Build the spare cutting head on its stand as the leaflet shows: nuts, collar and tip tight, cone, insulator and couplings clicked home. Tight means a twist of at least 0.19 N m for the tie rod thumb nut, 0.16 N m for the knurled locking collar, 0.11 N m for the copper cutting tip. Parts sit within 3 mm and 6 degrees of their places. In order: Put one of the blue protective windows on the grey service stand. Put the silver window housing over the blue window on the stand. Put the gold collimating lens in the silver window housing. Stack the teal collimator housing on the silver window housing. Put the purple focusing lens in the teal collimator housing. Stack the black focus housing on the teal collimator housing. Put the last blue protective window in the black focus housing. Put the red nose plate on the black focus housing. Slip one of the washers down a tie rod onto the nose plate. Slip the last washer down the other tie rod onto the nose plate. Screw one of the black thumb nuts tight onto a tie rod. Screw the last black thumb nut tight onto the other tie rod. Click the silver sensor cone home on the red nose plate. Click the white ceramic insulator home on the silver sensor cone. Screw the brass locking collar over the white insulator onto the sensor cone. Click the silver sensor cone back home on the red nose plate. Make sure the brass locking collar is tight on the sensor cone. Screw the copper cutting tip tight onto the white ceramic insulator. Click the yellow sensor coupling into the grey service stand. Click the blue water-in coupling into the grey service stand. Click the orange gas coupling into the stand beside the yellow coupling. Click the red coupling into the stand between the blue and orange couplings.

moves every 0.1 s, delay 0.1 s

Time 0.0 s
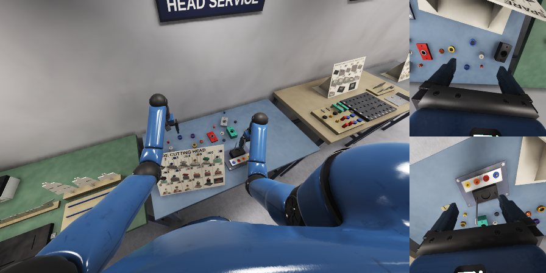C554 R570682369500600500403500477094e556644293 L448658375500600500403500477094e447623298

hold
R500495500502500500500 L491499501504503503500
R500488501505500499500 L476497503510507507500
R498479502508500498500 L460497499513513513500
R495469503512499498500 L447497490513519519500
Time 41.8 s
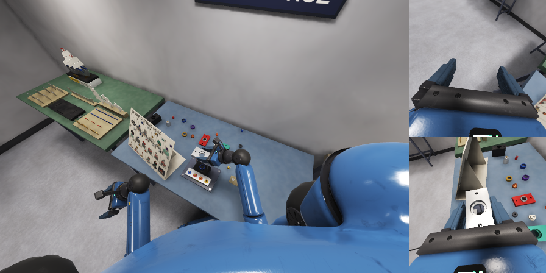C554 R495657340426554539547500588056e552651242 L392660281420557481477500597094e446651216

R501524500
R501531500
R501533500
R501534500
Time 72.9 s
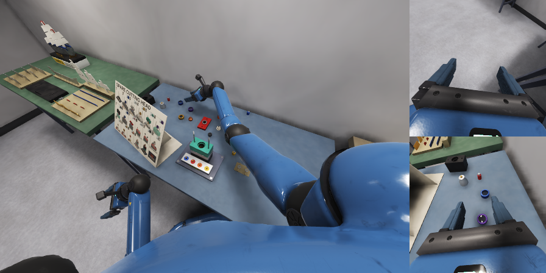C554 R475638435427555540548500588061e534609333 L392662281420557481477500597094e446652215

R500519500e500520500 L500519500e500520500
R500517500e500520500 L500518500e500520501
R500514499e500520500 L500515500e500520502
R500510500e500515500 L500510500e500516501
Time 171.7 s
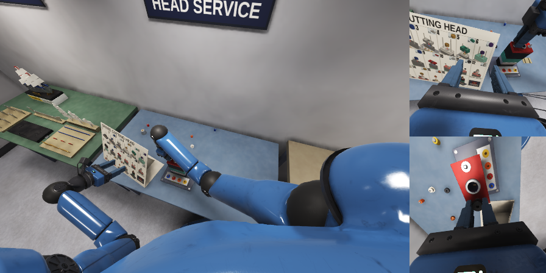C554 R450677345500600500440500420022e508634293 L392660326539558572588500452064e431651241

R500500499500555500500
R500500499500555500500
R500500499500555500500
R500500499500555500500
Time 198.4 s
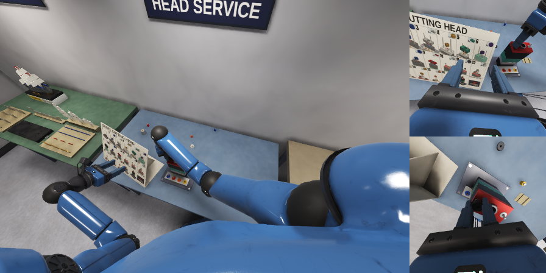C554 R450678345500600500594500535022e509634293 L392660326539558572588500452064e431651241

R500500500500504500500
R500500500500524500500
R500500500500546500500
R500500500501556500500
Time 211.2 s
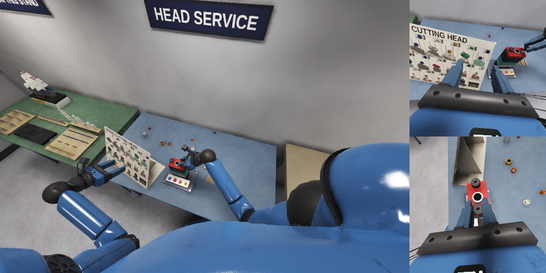C554 R465683340433571522531500595022e547652260 L392660326539558572588500452064e431651241

R500504500
R500503500
hold
hold
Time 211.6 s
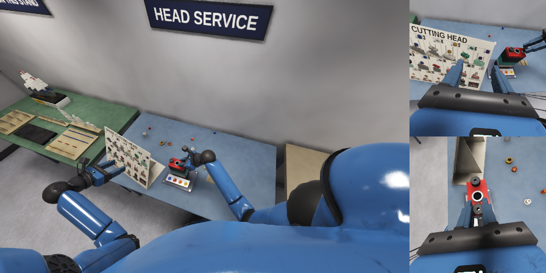C554 R465685340433571522531500595022e547652260 L392660326539558572588500452064e431651241

hold
R500501500
R500503500500500500511
R500503500
R500501500
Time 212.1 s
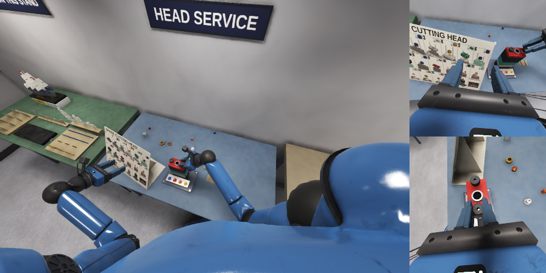C554 R465685340433571522531500595022e547652260 L392660326539558572588500452064e431651241

hold
hold
hold
R500500499499500498500
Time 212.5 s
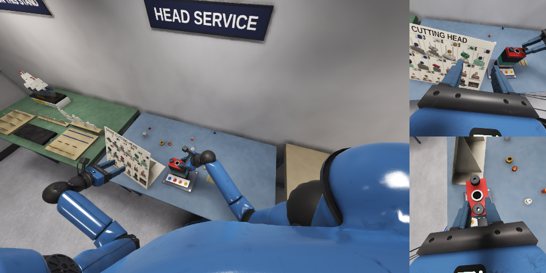C554 R465686340433571522531500595033e548652260 L392660326539558572588500452064e431651241

R501501499496500488500
R502501499492500476500
R503502500489500467500
R504503500488500463500
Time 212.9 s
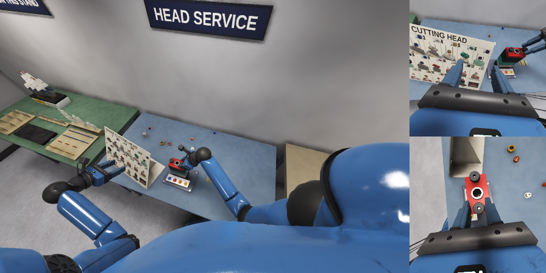C553 R466686339453587515531500595033e538650271 L391660326539558572588500452064e431651241

R504501499489500465500
R504500499491496470500
R503499499496477482500
R502498499500456494500
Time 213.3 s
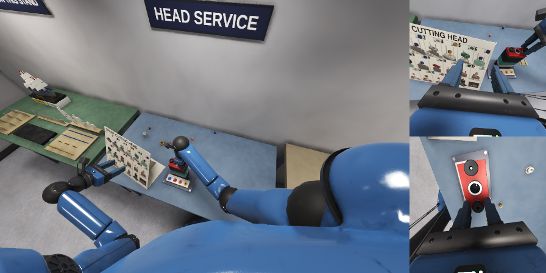C554 R468687339498600500524500597033e524644283 L392660326539558572588500452064e432651241

R502499499500447499500
R501499499500445500500
R500500500500445500500
R500500500500445500500
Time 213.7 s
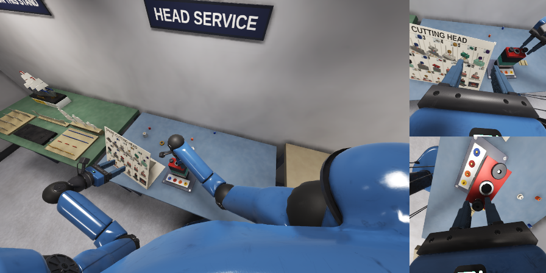C554 R468687339500600500438500579033e523644283 L391660326539558572588500452064e431651241

R499500500500445500500
R500500500500445500500
R500500500499445500500
R501500500499445500500
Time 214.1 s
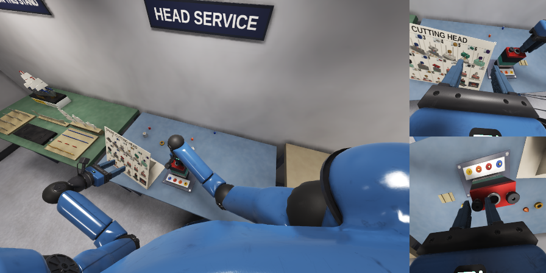C554 R468687339500600500401500516033e523644283 L392660326539558572588500452064e431651241

R501499500500445501500
R500499500500445501500
R500500500500445500500
R500500500500445500500
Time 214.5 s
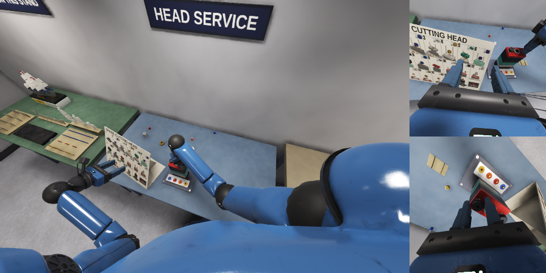C554 R468687339500600500423500437033e523644283 L392660326539558572588500452064e431651241

R500500500500445500500
R500500500500446500500
R500500500500446500500
R500499500500445500500
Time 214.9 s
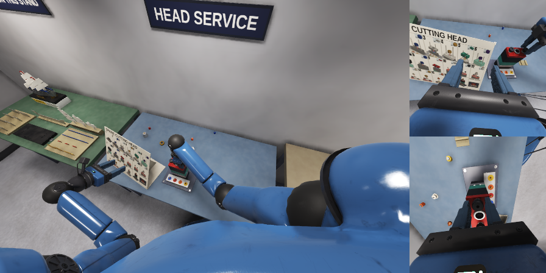C554 R468687339500600499496499400033e523644283 L392660326539558572588500452064e431651241

R500499500500445500500
R500500499500445500500
R500500499500445501500
R500500500500445501500
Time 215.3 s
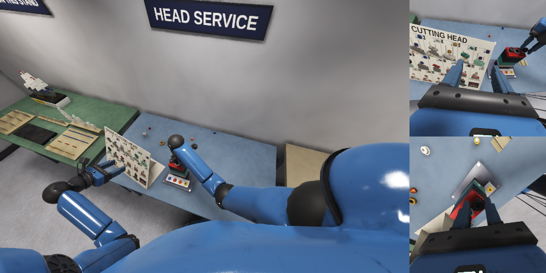C554 R468687339501600499572499431033e523644283 L392660326539558572588500452064e431651241

R500500500500445500500
R500499500500445500500
R500499500500445500500
R500500500500449500500
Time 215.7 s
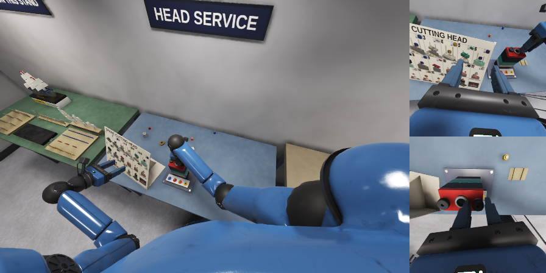C554 R468687339500600499600500508033e523644283 L392660326539558572588500452064e431651241

R500500500500469500500
hold
R500499500500499501500
hold
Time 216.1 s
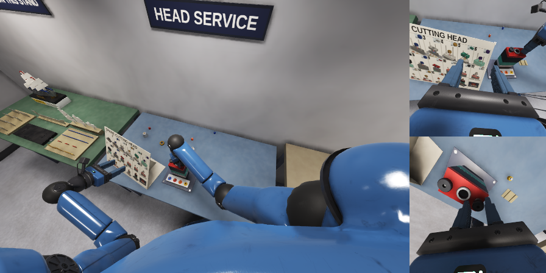C554 R468687339500600500589500545033e523644283 L392660326539558572588500452064e431651241

R501500500500500500500
hold
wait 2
R501500499
R501500499500500500467
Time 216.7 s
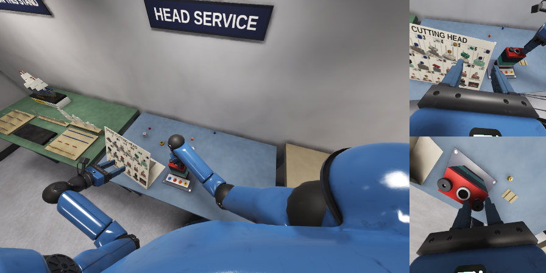C554 R468687339500600500589500545033e523644283 L392660326539558572588500452064e431651241

hold
hold
hold
hold
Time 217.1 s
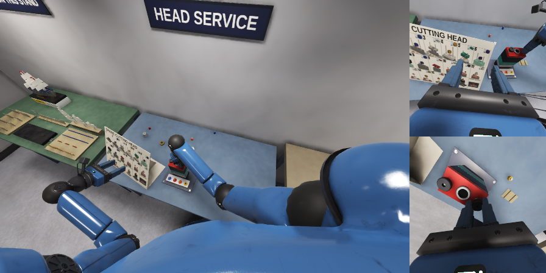C554 R468687339500600500589500545022e523644283 L392660326539558572588500452064e431651241

hold
R500500500501504500500
R500500500501524500500
R501500500500546500500
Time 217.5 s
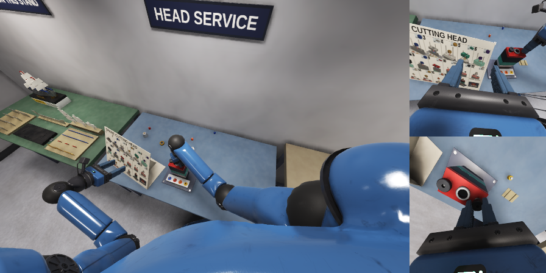C554 R468687339500600500595500530022e523644283 L392660326539558572588500452064e431651241

R501500500500555500500
R501500500500556500500
R501500500500557500500
R501500500500557500500
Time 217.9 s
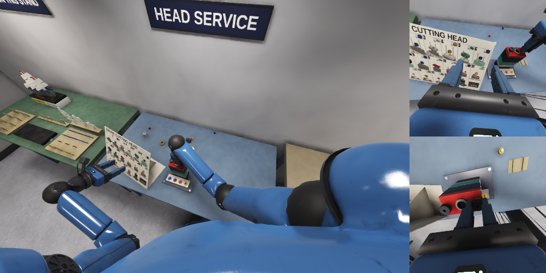C554 R468687339500600500585500448022e524644283 L392660326539558572588500452064e431651241

R501500500500557500500
R501500500500557500500
R501500500500557500500
R502501500500557500500
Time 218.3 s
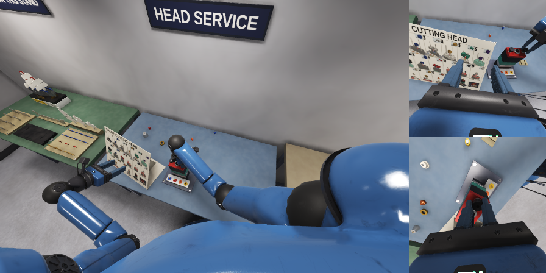C554 R468687339500600500514500401022e524644283 L392660326539558572588500452064e431651241

R502501499500556500500
R502501499500556500500
R502501499500557500500
R502501499500557500500
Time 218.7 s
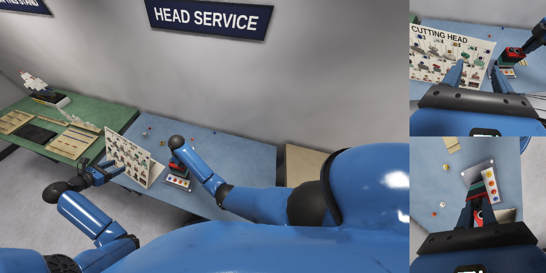C554 R468687339500600500434500425022e524644283 L392660326539558572588500452064e431651241

R501501499500557500500
R501501499500557500500
R501501499500556500500
R501501498500557500500
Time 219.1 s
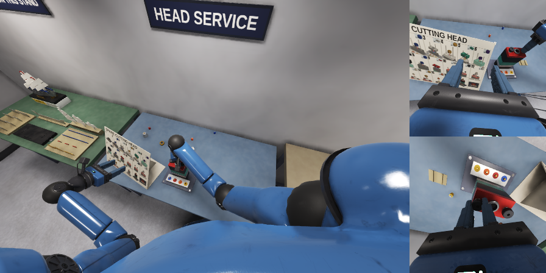C554 R468687339500600500400500503022e523644283 L392660326539558572588500452064e431651241

R501501498500557500500
R501501498500556500500
R501501499500556500500
R501501499500557500500
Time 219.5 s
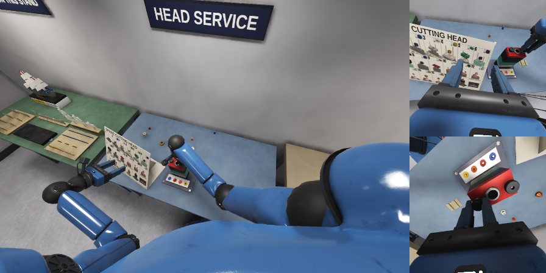C554 R468687339500600500438500578022e523644283 L392660326539558572588500452064e431651241

R500501499500557500500
R500501499500557500500
R500501499500557500500
R500501499500553500500
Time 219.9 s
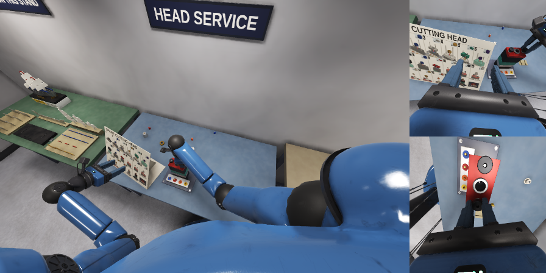C554 R468687339500600500521500598022e523644283 L392660326539558572588500452064e431651241

R500501499500532500500
R500501499500511500500
hold
hold
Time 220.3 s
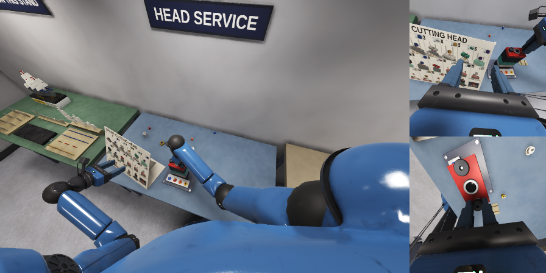C554 R468687339500600500548500588022e523644283 L392660326539558572588500452064e431651241

R500501500500499500511
hold
hold
hold
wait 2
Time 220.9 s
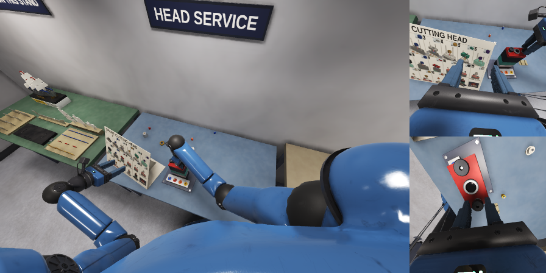C554 R468688339500600500548500588033e523644283 L392660326539558572588500452064e431651241

R500499499500496500500
R500499499500476500500
R500500500500455500500
R500500500500447500500
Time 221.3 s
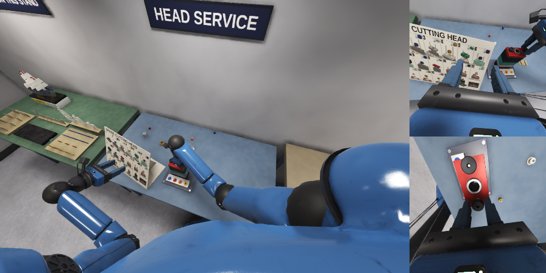C554 R468688339501600500514500599033e523644283 L392660326539558572588500452064e431651241

R500499500500446500500
R500500500500445500500
R500500500500445500500
R501500500500445500500
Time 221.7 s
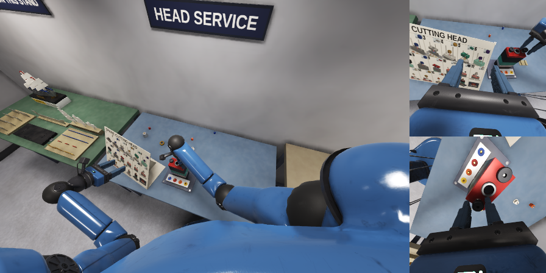C554 R468688339500600500435500576033e523644283 L392660326539558572588500452064e431651241

R501500500500445500500
R500500499499445500500
R500499499499446500500
R500499500500445500500
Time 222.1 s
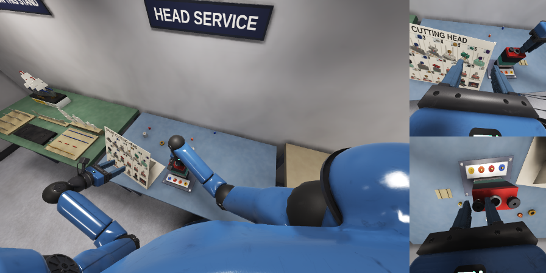C554 R468688339500600500400500502033e523644283 L392660326539558572588500452064e431651241

R500500500500445500500
R500500500500445500500
R500500500500445500500
R500500500500445500500
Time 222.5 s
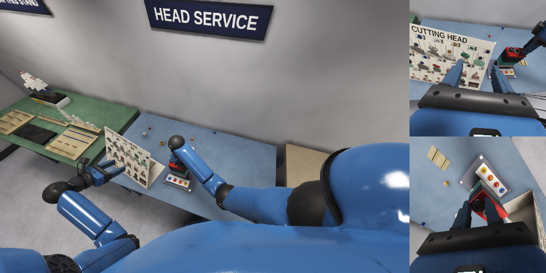C554 R468688339500600500432500427033e523644283 L392660326539558572588500452064e431651241

R500499500500445500500
R500499500500445500500
R500500500500446500500
R500500500500445500500
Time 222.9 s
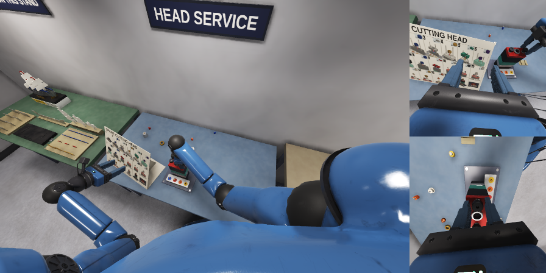C554 R468688339500600500510500400033e523644283 L392660326539558572588500452064e431651241

R500500500500445500500
R501500500500445500500
R501499500500445500500
R500499500500445500500
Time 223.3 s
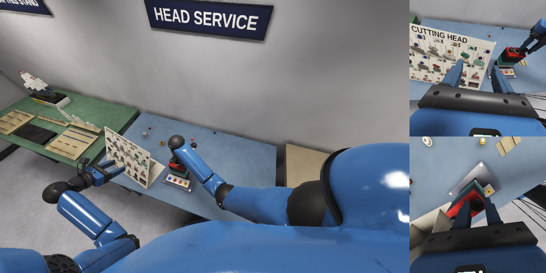C554 R468688339500600500581500441033e523644283 L392660326539558572588500452064e431651241

R500500500500445500500
R500500499500445500500
R500500499500449500467
R500500500500469500500
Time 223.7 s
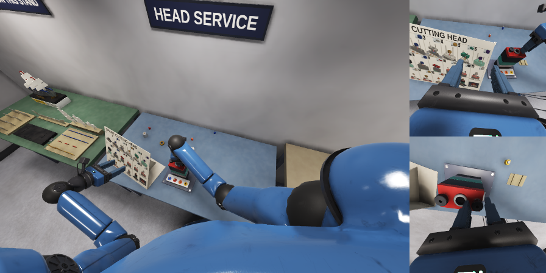C554 R468688339501600500597499525033e523644283 L392660326539558572588500452064e431651241

R500500500500490500500
hold
hold
hold
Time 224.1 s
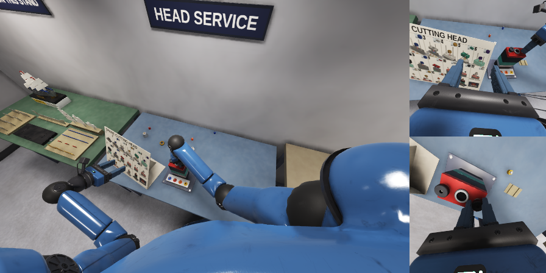C554 R468688339501600500596499529022e523644283 L392660326539558572588500452064e431651241

R501499500500504500500
R501499500500523500500
R500499500500544500500
R501500500501554500500
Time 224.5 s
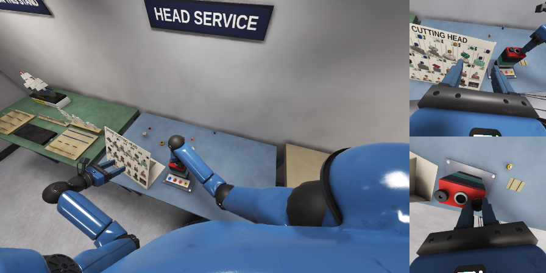C554 R468688339500600500600499494022e524644283 L392660326539558572588500452064e431651241

R501500500501555500500
R501500500500554500500
R501500500500555500500
R501500500500555500500
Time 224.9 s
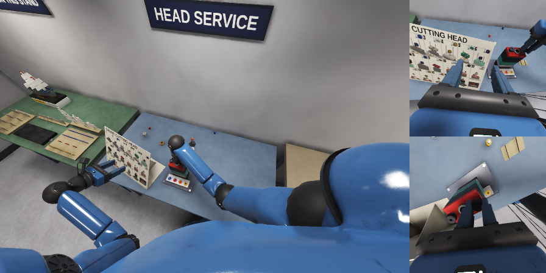C554 R468688339500600500562500421022e524644283 L392660326539558572588500452064e431651241

R501500500500555500500
R502500500500555500500
R502500499500555500500
R502500499500555500500
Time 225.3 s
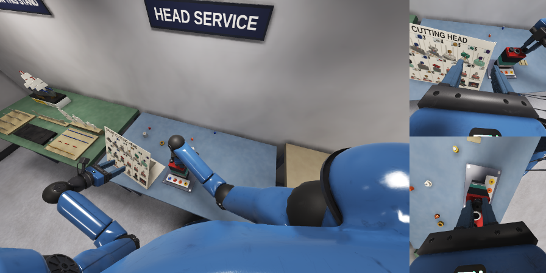C554 R468688339500600500472500404022e524644283 L392660326539558572588500452064e431651241

R502500499500555500500
R502500499500554500500
R502500499500555500500
R502500499500555500500
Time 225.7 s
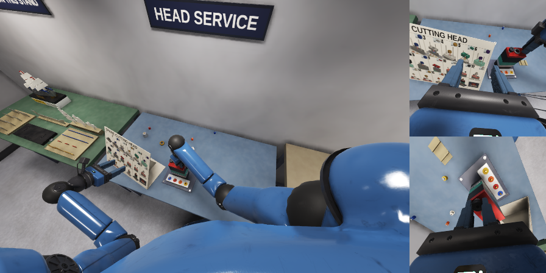C554 R468688339500600500414500448022e524644283 L392660326539558572588500452064e431651241

R501500498500555500500
R501500498500555500500
R501500498500555500500
R501500498500554500500
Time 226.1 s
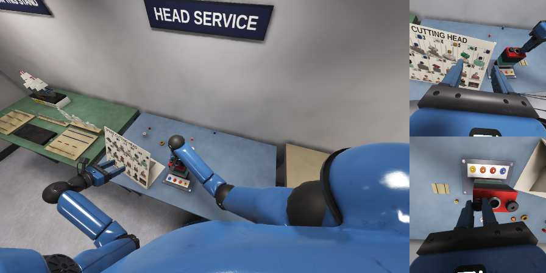C554 R468688339500600500405500530022e523644283 L392660326539558572588500452064e431651241

R501500498500554500500
R501500498500555500500
R500500499500555500500
R500500499500555500500
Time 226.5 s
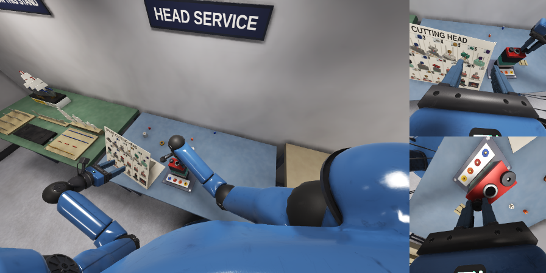C554 R468688339500600500459500591022e524644283 L392660326539558572588500452064e431651241

R500500499500555500500
R500500499500554500500
R500500499500550500500
R500500499500532500500
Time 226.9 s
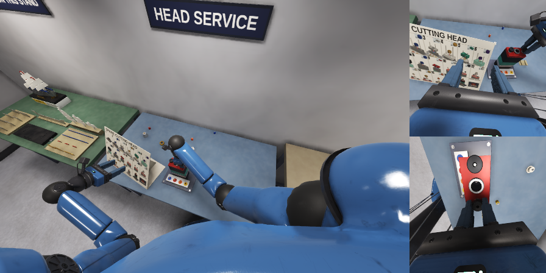C554 R468688339500600500538500593022e523644283 L392660326539558572588500452064e431651241

hold
hold
R500500500500500500500
R500500500500500500511
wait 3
